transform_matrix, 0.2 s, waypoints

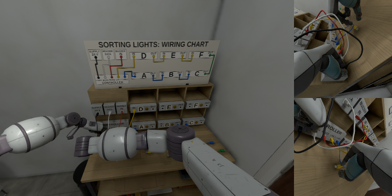R 623 199 59, 10 -23 -97, 83 -52 21, 11, tips 22 36 153, 23 80 155, 8 55 93. L 773 366 55, 46 7 -89, -17 99 -1, 0, tips 24 -46 153, 26 -72 154, 8 -56 78. Base. Head 0 29. Camera 153 -1 696, 88 0 -48, 0 -100 0
right matrix: 0.549 0.830 0.100 0.623 0.824 -0.517 -0.232 0.199 -0.141 0.210 -0.967 0.059; gripper: 0.011; thumb: 0.022 0.036 0.153; index: 0.023 0.080 0.155; middle: 0.008 0.055 0.093
left matrix: -0.873 -0.169 0.457 0.773 -0.153 0.986 0.072 0.366 -0.463 -0.007 -0.887 0.055; gripper: 0.000; thumb: 0.024 -0.046 0.153; index: 0.026 -0.072 0.154; middle: 0.008 -0.056 0.078
base: 0.000 0.000 0.000
head: -0.001 0.501

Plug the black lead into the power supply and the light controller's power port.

right matrix: 0.549 0.830 0.098 0.624 0.824 -0.517 -0.233 0.200 -0.143 0.209 -0.967 0.057; thumb: 0.022 0.035 0.153
left matrix: -0.869 -0.172 0.463 0.782 -0.155 0.985 0.076 0.370 -0.469 -0.006 -0.883 0.052; thumb: 0.023 -0.063 0.147; index: 0.028 -0.056 0.148
